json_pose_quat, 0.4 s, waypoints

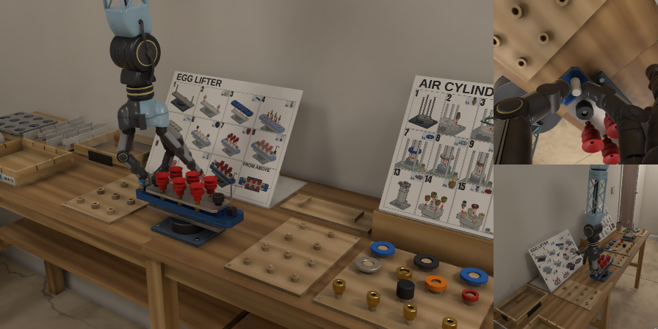R 628 120 892, 3 -4 -100, 65 -76 5, 13, tips 0 -20 175, 30 96 176, 0 17 178, -30 109 170. Base. Camera -280 -721 1381, 79 50 -36, 53 -85 -1
{"arm": {"position": [0.628, 0.120, 0.892], "rotation": [0.023, 0.938, 0.346, 0.008], "gripper": 0.013, "thumb": [0.000, -0.020, 0.175], "index": [0.030, 0.096, 0.176], "middle": [0.000, 0.017, 0.178], "ring": [-0.030, 0.109, 0.170]}, "base": [0.000, 0.000, 0.000]}

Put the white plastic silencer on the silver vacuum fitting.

{"arm": {"gripper": 0.023, "thumb": [0.000, -0.024, 0.175], "index": [0.030, 0.123, 0.159], "middle": [0.000, 0.023, 0.177], "ring": [-0.030, 0.118, 0.163]}}
